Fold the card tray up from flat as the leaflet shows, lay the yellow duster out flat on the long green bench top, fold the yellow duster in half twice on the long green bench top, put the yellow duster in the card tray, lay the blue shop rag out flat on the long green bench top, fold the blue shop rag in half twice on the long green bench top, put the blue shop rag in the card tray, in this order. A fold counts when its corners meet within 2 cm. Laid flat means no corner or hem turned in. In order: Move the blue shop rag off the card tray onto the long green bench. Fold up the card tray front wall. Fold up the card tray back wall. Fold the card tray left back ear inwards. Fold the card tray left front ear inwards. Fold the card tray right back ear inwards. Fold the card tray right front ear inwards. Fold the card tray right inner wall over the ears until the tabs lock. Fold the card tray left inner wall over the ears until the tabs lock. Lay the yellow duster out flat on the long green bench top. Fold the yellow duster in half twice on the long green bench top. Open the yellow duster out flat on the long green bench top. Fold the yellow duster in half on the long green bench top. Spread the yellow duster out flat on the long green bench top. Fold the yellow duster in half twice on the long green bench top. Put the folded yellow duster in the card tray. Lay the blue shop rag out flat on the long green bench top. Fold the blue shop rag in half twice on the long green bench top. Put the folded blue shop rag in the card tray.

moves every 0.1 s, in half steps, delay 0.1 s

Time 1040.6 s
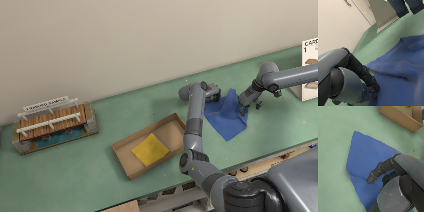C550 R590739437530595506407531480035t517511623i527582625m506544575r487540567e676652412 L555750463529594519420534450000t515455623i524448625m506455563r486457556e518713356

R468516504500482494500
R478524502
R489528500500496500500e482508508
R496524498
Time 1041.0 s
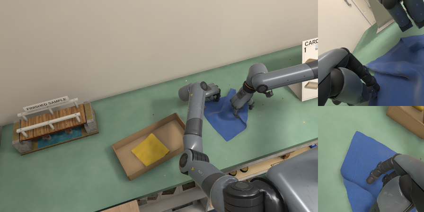C550 R584743437533594509411534471035t517511623i527582625m506544575r487540567e668655416 L555750463529594518420534450000t515455623i524448625m506455563r486457556e518713356

R498516499 L500504500
R499510502
R499504502
hold
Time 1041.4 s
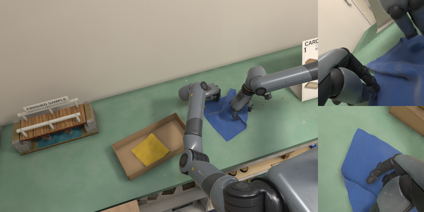C550 R583746437533594510411534471035t517511623i527582625m506544575r487540567e666656416 L555750463529594519420534450000t515455623i524448625m506455563r486457556e517713356

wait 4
R504500502
R507502503
R512502507
R514502508
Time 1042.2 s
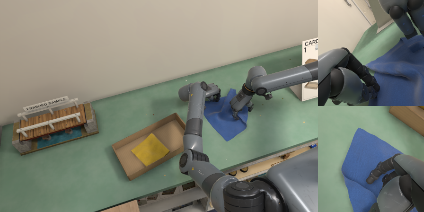C550 R584746438533594510411534471035t517511623i527582625m506544575r487540567e667656416 L555750463529594519420534450000t515455623i524448625m506455563r486457556e517713356

R514502508
R514502508
R514500508
R512500507
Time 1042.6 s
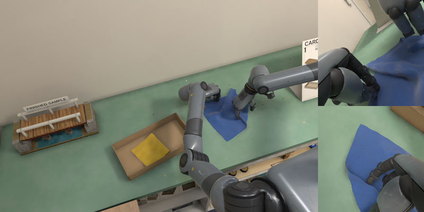C550 R587746439532594510411534471035t517511623i527582625m506544575r487540567e669656416 L555750463529594519420534450000t515455623i524448625m506455563r486457556e517713356

R509502504
R507502505
hold
hold
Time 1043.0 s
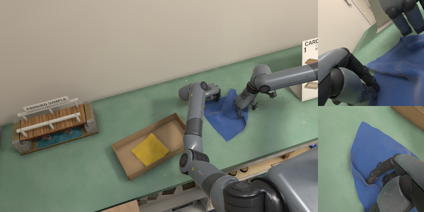C550 R589747440532594510411534471035t517511623i527582625m506544575r487540567e670656415 L555750463529594519420534450000t515455623i524448625m506455563r486457556e517713356

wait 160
R493504497t500507500i499495500
R485508494501500503500
R483508493500500504500i500495500
R485508494t500504500i499495500
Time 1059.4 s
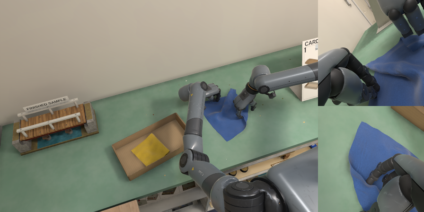C550 R588747440532594510410533471029t517515624i526578625m506544575r487540567e669657415 L555750463529594519420534450000t515455623i524448625m506455563r486457556e517713356

R487508495499500502500i499495500
R487506495499500502500t500503500i500495500
R491506496t500503500i500496500
Rt500504500i500496500
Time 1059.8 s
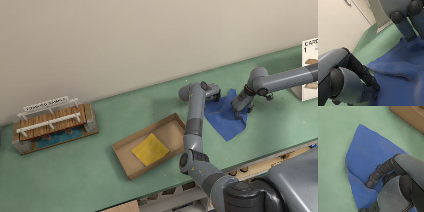C550 R585748438530595509410531471021t517519624i526569625m506544575r487540567e668658416 L555750463529594519420534450000t515455623i524448625m506455563r486457556e518713356

R497504501t500504500i500497501
Rt500505500i500497501
Rt500505500i500497500
R502502501t500505500i500495500
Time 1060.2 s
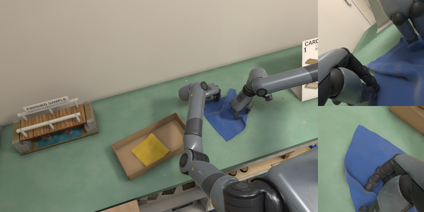C550 R584749438530595509410531471013t517523624i525563625m506544575r487540567e667658416 L555750463529594519420534450000t515455623i524448625m506455563r486457556e518713356

Rt500505500i500495500
Rt500505500
Rt500505500i500495500
Rt500505500i500495500
